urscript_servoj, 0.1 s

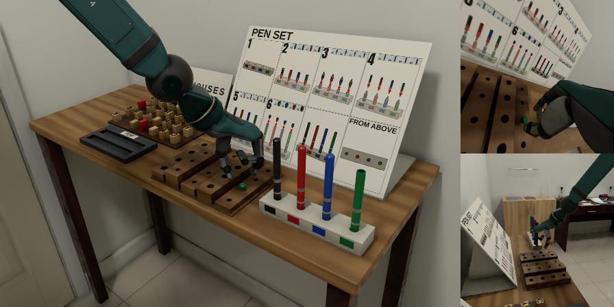R joints 14 37 108 -2 0, 626 -127 860, 0 0 -100, 97 -24 0, 17, tips 15 24 125, 15 69 126, 6 44 74. Torso joints 605. Camera 322 -692 1257, 39 78 -48, 88 -48 -7
servoj([0.2462, 0.6405, 1.8930, -0.0390, -0.0010])
rq_move(210)
set_thumb([0.015, 0.024, 0.125])
set_index([0.015, 0.069, 0.126])
set_middle([0.006, 0.044, 0.074])
set_torso([0.605])

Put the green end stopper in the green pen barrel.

servoj([0.2430, 0.6544, 1.8949, -0.0542, 0.0015])
rq_move(217)
set_thumb([0.015, 0.026, 0.125])
set_index([0.015, 0.067, 0.126])
